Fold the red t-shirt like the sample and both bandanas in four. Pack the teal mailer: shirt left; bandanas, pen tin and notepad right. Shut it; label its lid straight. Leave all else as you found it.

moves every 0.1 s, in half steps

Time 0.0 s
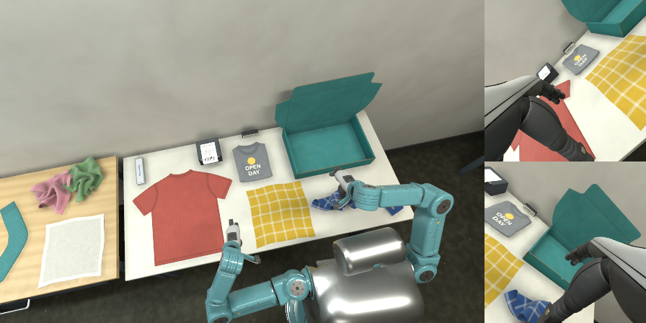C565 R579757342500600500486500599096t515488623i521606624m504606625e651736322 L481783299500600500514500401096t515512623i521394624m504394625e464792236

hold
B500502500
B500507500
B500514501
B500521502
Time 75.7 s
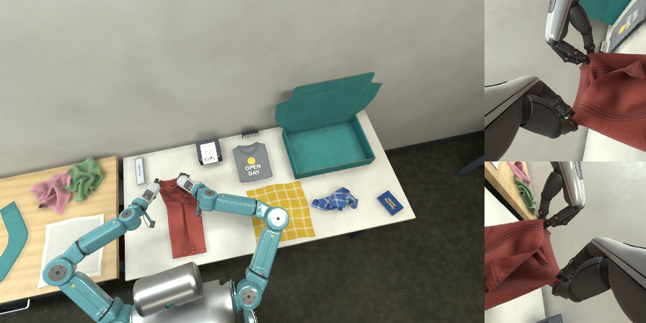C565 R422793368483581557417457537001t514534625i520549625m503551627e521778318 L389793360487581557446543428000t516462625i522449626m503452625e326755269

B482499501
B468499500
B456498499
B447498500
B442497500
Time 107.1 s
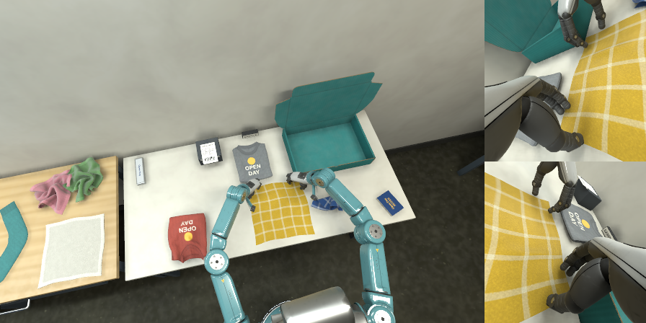C565 R552829372501600499416501554046t515517624i521578625m504577625e615792306 L498829364500600499444499417046t515484624i521422626m504422625e462782277

hold
hold
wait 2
R500504500 L500504500
R500512500 L500512500
R500520500 L500518500
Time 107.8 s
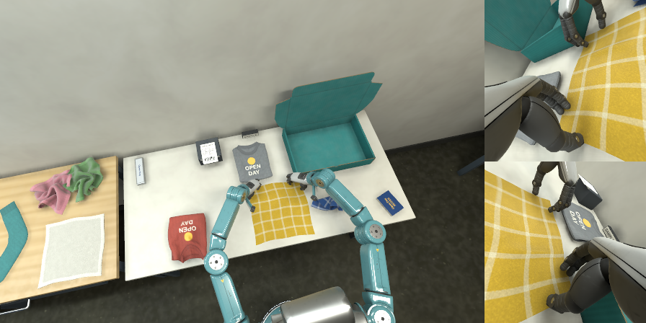C565 R552830372501600499416501554046t515516624i521577625m504577625e616792305 L498831363500600499444500417046t515484624i521423625m504423625e461783277

R500522500 L500518500
R500520500 L500520500
L500518500
Rm500501501 Lt501500500
R501518502 L500516500
R501516502
L500514500i500499500
R501514502 Lt502500500
hold
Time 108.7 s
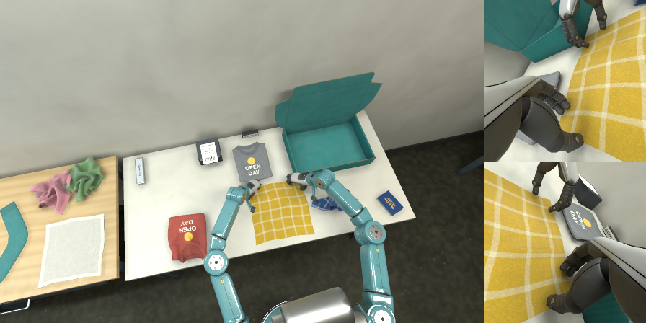C565 R552831372500600500416500554046t515516624i521577625m504577625e616793305 L498831363500600500444500417046t515484624i521423625m504423625e461783277

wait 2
Rt500505500i500496500m500496500 Lt501495500i500505500m500504500
L501514502t500495500
Ri500495500m500495500 Lm500505500
R501514502t500505500i500496500m500496500 Lt500496500i500505500m500505500
Ri500496500m500496500 Lt500496500
R501514502t500505500i500496500m500496500 Li500505500m500505500
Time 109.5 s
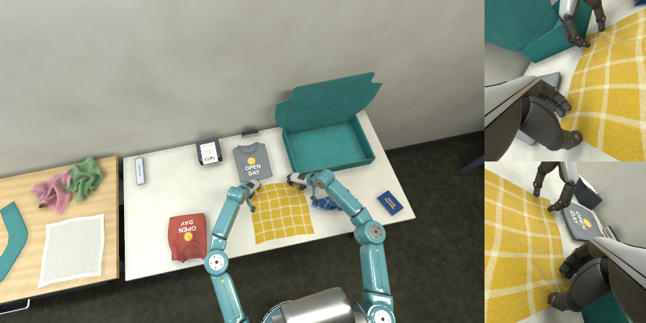C565 R551831372500600500416500554036t515520624i521573625m504571625e616793306 L499831364500600500444500417036t515479624i521427625m504429625e461783277

Rt500505500i500496500m500496500 Lt500496500i500505500m500505500
Rt500505500i500495500m500496500 Lt500496500i500505500
Rt500505500i500495500m500495500 Lt500496500i500506500m500505500
Rt500505500i500495500m500496500 Lt500496500i500506500m500505500
Rt500505500i500494500m500496500 Lt500496500i500501499
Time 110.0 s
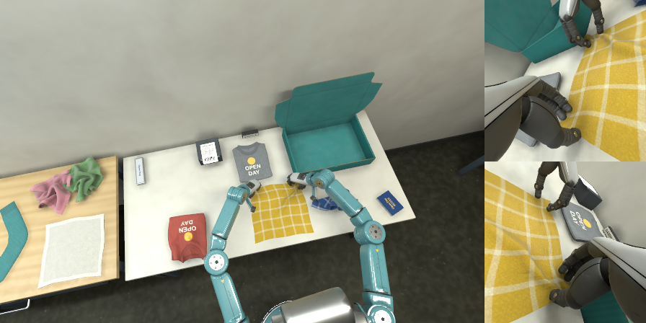C565 R551831372500600500416500554026t515526625i521570626m504565625e616793306 L499831364501600500444501417027t515475624i521431626m504436625e461783277

R503516501499500498500t500505500i500499500m500495500 Lt500496500m500505500
Rt500505499 Lt500495500m500505500
R504516500t500505500m500495500 Lm500505500
Rt501505500m500495500 Lt500496500i500499500m500505500
Rm500495500 Lt500495500m500505500
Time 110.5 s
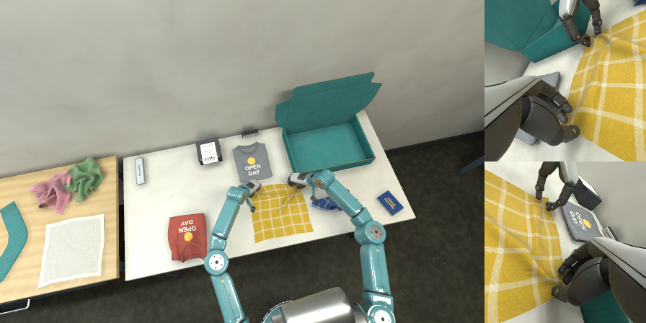C565 R551831372500600500416500554017t515532624i521569626m504558625e616793305 L499831363500600500444500417019t515470624i521431625m504443625e462783277

Rt500505500m500495500 Lt500495500m500505500
Rt500505500m500494500 Lt500495500i500499501m500505500
R503514503t500505500m500499500 Lt500495500m500501500
Rt500505500 L496514501t500495500i500499500
Rt500505500 Lt500495500m500499500
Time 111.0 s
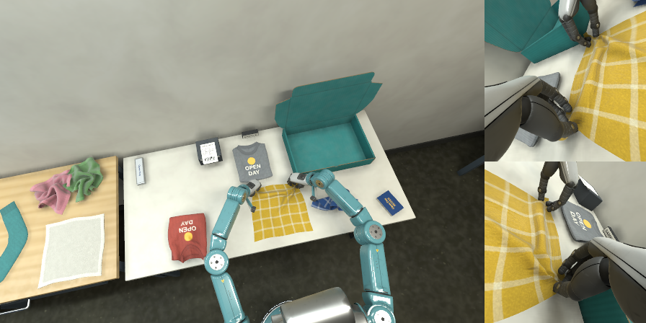C565 R551831372500600500415500553009t515538625i521569626m504556626e616793306 L499831364500600500444500417011t515464625i521430626m504446626e462783277

Rt500505500m500501500 Lt500495500
Rt500506500 Lt500495500
R503516503t500505500 Lt500495500
Rt500505500 Lt500494500
Rt501505498i500494499m500497499
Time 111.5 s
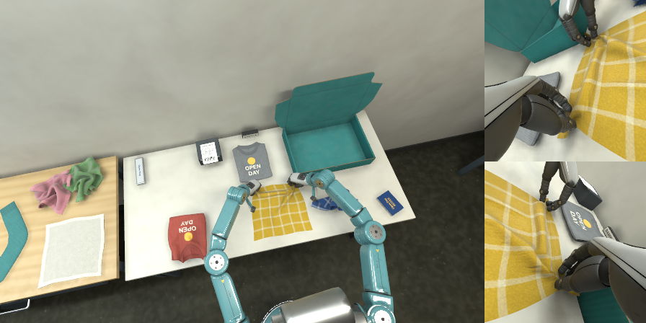C565 R551831372500600500416500554004t515544625i521569626m504557626e616793306 L499831363500600500444500417006t515458625i521429625m504445626e462783277

Rt501513495i499488498m500493498 Lt500495499i500499500
Rt502519492i499484496m500491497 Lt501495498i500503500m500503499
Rm500491497 Lt502486495i499510499m500507498
Lt502481492i499514497m500509496
hold
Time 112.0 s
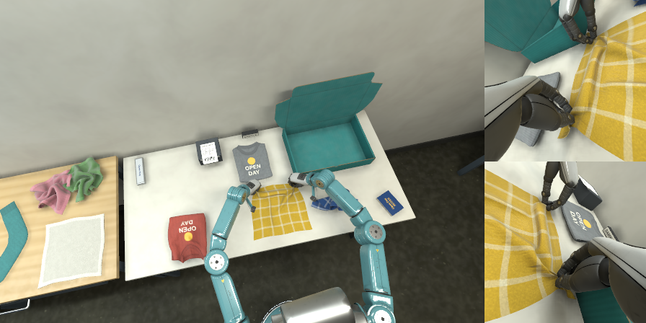C565 R551831372500600500416500554000t516547624i521560624m504556625e616793306 L499831364500600500444500417000t517448622i521434625m504448625e462783277

R503514503 Lt500488495
L498514501m501505498
R503514503
R501516504 L499514503
hold
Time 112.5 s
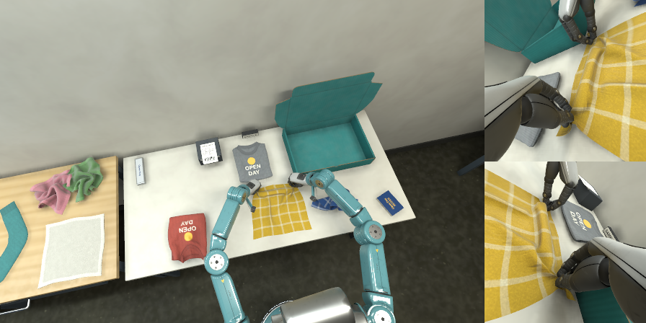C565 R551831372500600500416500554000t516547624i521560624m504555625e615793306 L499831364500600500444501417000t517448623i521434625m505450624e462784277

L499516503
R501516504
L499516503
R500516504 L500516504
hold
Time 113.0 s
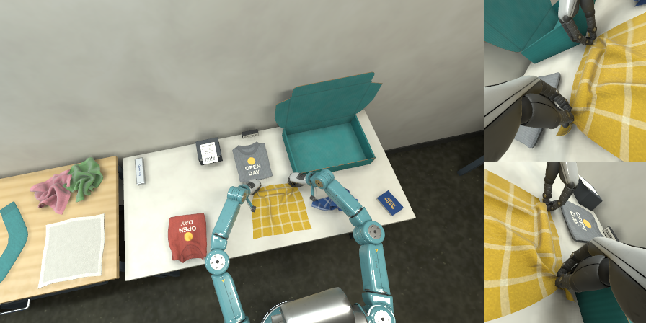C565 R550831372500600500416500554000t516547624i521560624m504554625e615793306 L499831364500600500444501417000t517448623i521434625m505450624e462784278

R500514504 L499514503
L499514503
L500516504
R500514504 L501514504
hold
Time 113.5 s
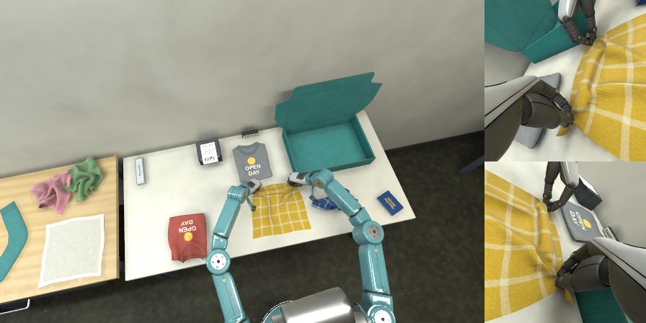C565 R550831372500600500416500554000t516547624i521560624m504554625e614793306 L499831365500600500444500417000t517448623i521434624m505450624e463784278

R499516503 L500514504
hold
hold
R501514502
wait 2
R500508500502500499500 L499508498501500502500
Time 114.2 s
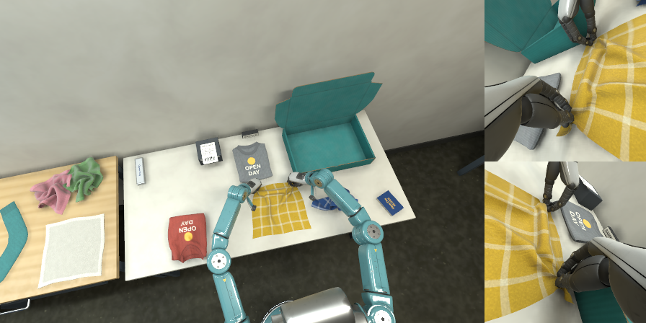C565 R550831373500600500416500554000t516547624i521560624m504554625e614793306 L499831365500600500444500417000t517448623i521434624m505450624e464784278

R501502497 L499502498
R502490495504500500500 L499490496505500502500t500487494i500510497m500505498
R502478495509500501500 L499478492508500503500
R501468493510498503500t501518493i500491497m501492497 L498470490510500503500
R501470491510498503500 L501470493509500501500i499510498m500503499
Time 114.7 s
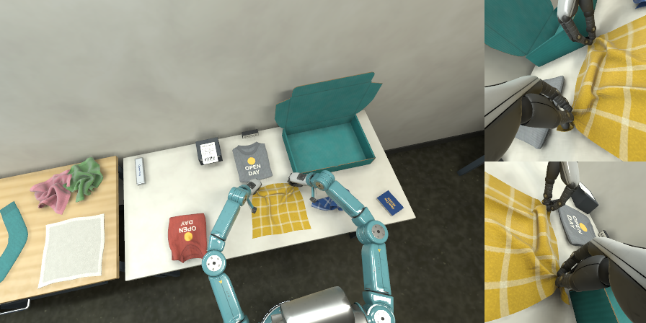C565 R550827372500600506415497553000t516548624i521561624m504553626e618792305 L499827364498600506444504417000t517447622i522434625m505454623e459781276

R501478493507500501500 L500478496506500500500
R502484495504500500500 L500484496504500500500
L499492496i499511497m500502499
Lt501488495
hold
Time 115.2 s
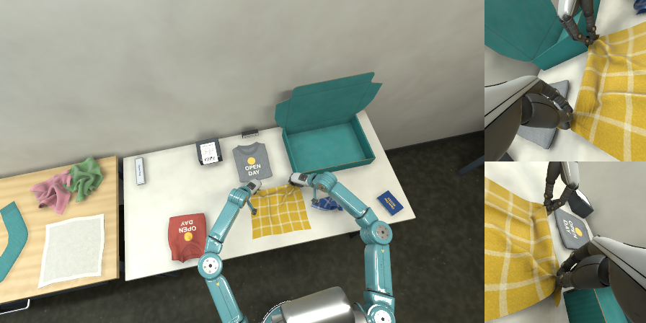C565 R551823371499599510415494553000t517549624i522561624m504552626e621791305 L499823363498600510444507418000t516446622i521434625m504454623e456778274

Rt500517493
hold
hold
L501502502
Ri499491497
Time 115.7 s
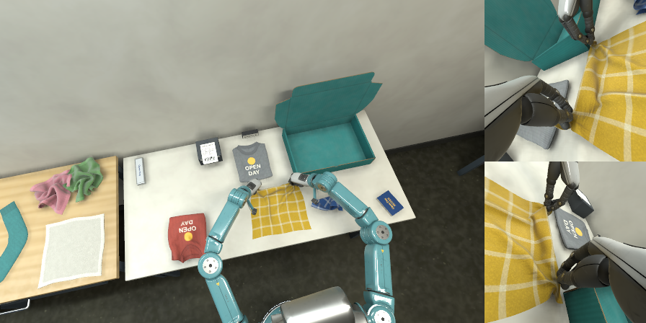C565 R551823371499600510415494553000t516553623i522561624m504548624e621791305 L499823363498600509444507418000t516446622i521434625m504454623e457779274

hold
R500502500
Rt501509494
hold
R501500502498500501500t501506495i499492497m500499499
R501500502496500501500t500493500i499499499m500509501
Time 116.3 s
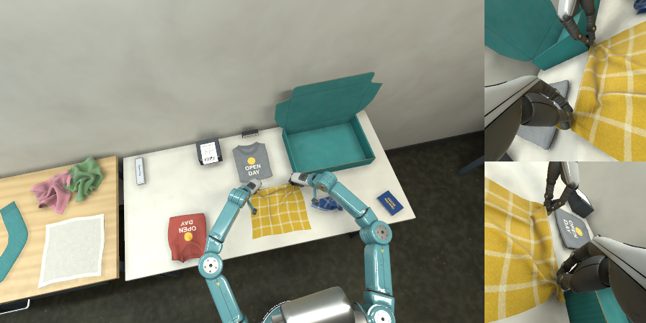C565 R551823371499600509415494553000t516551622i521560624m504548623e621791305 L499823363498600509444507418000t516446622i521434625m504454623e457779274

R499502503494500500500t500482502i500508501m499519503
R500502504492500501500t499477502i500511501m499523503
R501502508492500501500t498476502m500516501
R503502507493502499500i500505501m500507500
R501506508493502499500t500492501
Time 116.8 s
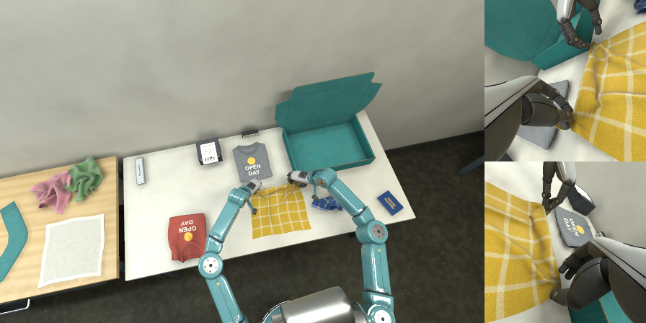C565 R551824372499600502416498554030t515525624i521571625m504570625e617791305 L499823363498600509444507418000t516446622i521434625m504454623e457779274

R500512511495500498500m500501500
R499514509i500499500
R500508504499500498500
hold
hold
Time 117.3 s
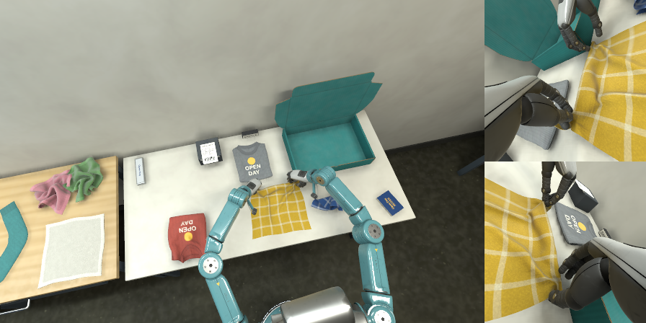C565 R551826373500600500416500554032t515523625i521570626m504570625e613791306 L499823363498600509444507418000t516446622i521434625m504454623e457779274

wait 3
R501498502
hold
R500498500
hold
hold
